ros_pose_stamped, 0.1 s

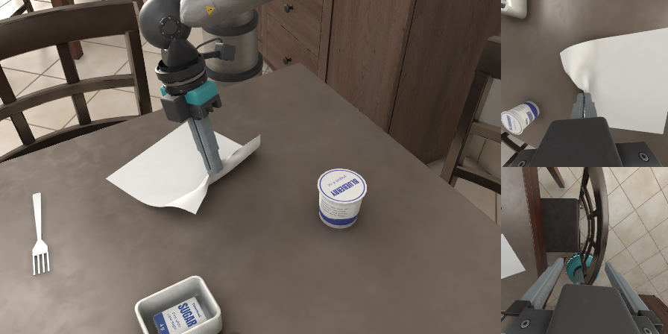R 400 20 1015, 0 0 -100, 0 -100 0, 80. L 244 488 803, -12 24 -96, 40 -88 -27, 2. Camera 433 1040 1338, -30 -66 -68, -90 44 -2
right_pose: {position: {x: 0.3999, y: 0.0203, z: 1.0149}, orientation: {x: 1.000, y: 0.000, z: 0.000, w: 0.000}}
right_gripper: {position: 0.0800}
left_pose: {position: {x: 0.2438, y: 0.4877, z: 0.8030}, orientation: {x: -0.968, y: -0.209, z: 0.032, w: 0.133}}
left_gripper: {position: 0.0018}

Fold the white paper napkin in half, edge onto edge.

right_pose: {position: {x: 0.4004, y: 0.0201, z: 1.0146}, orientation: {x: 1.000, y: 0.000, z: 0.000, w: 0.000}}
left_pose: {position: {x: 0.2655, y: 0.4434, z: 0.8142}, orientation: {x: -0.929, y: -0.210, z: 0.068, w: 0.298}}
left_gripper: {position: 0.0046}
